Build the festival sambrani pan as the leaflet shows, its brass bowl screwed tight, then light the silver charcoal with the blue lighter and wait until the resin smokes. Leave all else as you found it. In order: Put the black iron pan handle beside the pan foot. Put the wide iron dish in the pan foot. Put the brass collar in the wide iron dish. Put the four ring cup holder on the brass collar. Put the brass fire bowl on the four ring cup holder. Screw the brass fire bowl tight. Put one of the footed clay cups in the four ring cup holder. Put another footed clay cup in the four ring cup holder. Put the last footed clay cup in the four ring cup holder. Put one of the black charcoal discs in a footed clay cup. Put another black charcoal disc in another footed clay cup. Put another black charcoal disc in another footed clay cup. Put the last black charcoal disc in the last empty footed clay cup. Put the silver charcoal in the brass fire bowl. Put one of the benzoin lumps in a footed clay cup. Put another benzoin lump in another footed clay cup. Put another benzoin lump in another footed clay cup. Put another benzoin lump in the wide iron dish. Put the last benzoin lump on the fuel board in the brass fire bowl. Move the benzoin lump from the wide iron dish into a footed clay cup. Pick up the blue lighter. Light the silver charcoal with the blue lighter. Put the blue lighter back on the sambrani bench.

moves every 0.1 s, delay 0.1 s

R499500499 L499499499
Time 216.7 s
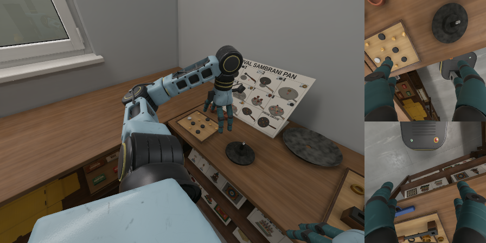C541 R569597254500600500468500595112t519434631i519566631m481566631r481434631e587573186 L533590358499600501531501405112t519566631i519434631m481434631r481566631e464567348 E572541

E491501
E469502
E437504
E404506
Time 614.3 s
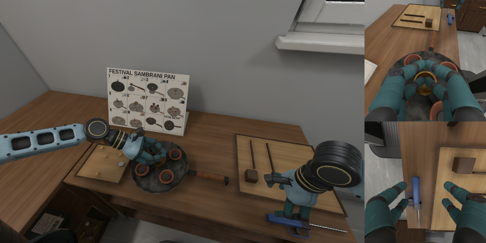C545 R576616285500600501517499598065t519459632i519541631m481541631r481459631e626562227 L480611321581559498496501400000t519506632i519494632m481492631r481505631e381555275 E512545

hold
hold
hold
hold
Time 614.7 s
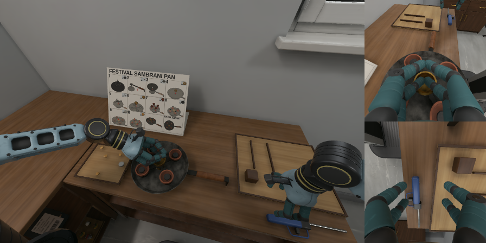C545 R576616285500600501517499598065t519459632i519541631m481541631r481459631e626562227 L480611321581559498496501400000t519506632i519494632m481492631r481505631e381555275 E512545

hold
hold
hold
hold
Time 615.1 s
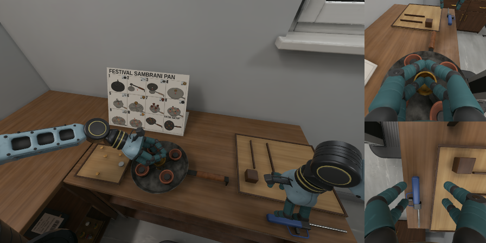C545 R576616285500600501517499598065t519459632i519541631m481541631r481459631e626562227 L480611321581559498496501400000t519506632i519494632m481492631r481505631e381555275 E512545

hold
hold
hold
hold
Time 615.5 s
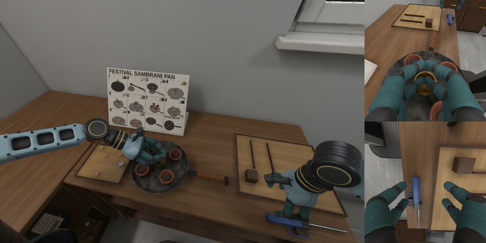C545 R576616285500600501517499598065t519459632i519541631m481541631r481459631e626562227 L480611321581559498496501400000t519506632i519494632m481492631r481505631e381555275 E512545

hold
hold
hold
hold
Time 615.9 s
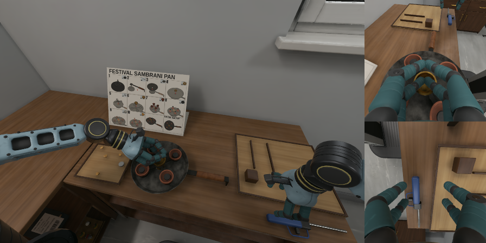C545 R576616285500600501517499598065t519459632i519541631m481541631r481459631e626562227 L480611321581559498496501400000t519506632i519494632m481492631r481505631e381555275 E512545

hold
hold
hold
hold
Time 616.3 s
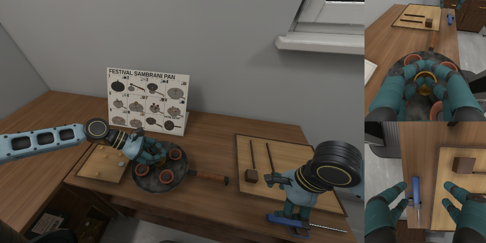C545 R576616285500600501517499598065t519459632i519541631m481541631r481459631e626562227 L480611321581559498496501400000t519506632i519494632m481492631r481505631e381555275 E512545

L496493500
L491486501500499499500t500500499i500502498m500500499r500500499
L478484502500496497500t500510500i500492499m500492500r500510500
L466486503500493495500t500517499i500484499m500485500r500517500
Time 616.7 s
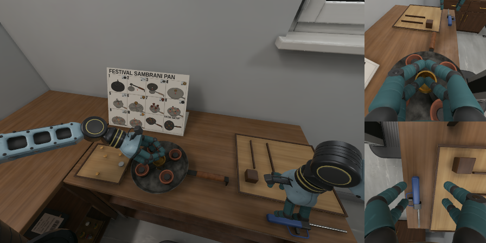C545 R576616285500600501517499598065t519459632i519541631m481541631r481459631e626562227 L479609322581558498497501400000t519507632i519493632m481491631r481506631e380554274 E512545

L453491505501491494500t500516499i500484499r500517500
L446495506501490493500m500490500
L442498507501489493500t500504500
L442499507501488493500r500502500
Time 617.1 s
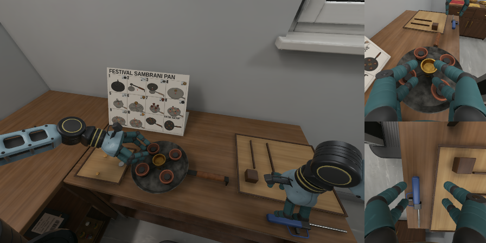C545 R576616285500600501517499598065t519459632i519541631m481541631r481459631e626562227 L464606324585553507508502400029t519523631i519478631m481478631r481522631e376552263 E512545

L444499507501488493500i500499500
L447499506501489494500
L454499505501491495500e498501479
L463499504501493496500
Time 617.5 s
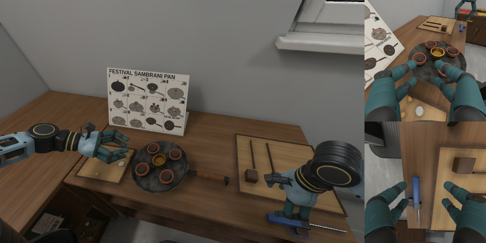C545 R576616285500600501517499598065t519459632i519541631m481541631r481459631e626562227 L445605327587546519521501402031t519524631i519477631m481476631r481523631e375549252 E512545

L473499503501494497500
L482500502
L490500500500498499500
L495500500500499499500
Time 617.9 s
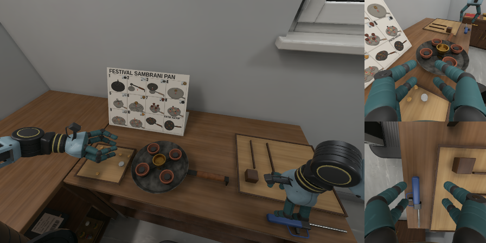C545 R576616285500600501517499598065t519459632i519541631m481541631r481459631e626562227 L436605328587543525527501404031t519524631i519477631m481476631r481523631e375550247 E512545

hold
L500499499
hold
hold
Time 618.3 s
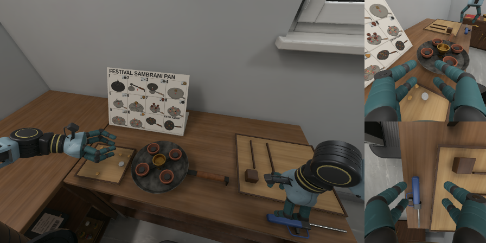C545 R576616285500600501517499598065t519459632i519541631m481541631r481459631e626562227 L436605329587542525527501404031t519524631i519477631m481476631r481523631e375550247 E512545

L500500499
R500499499e500502500 L500503499e500504500
Re500505501 L500507499e500508500
R500499499e500509501 L500512499e500513500
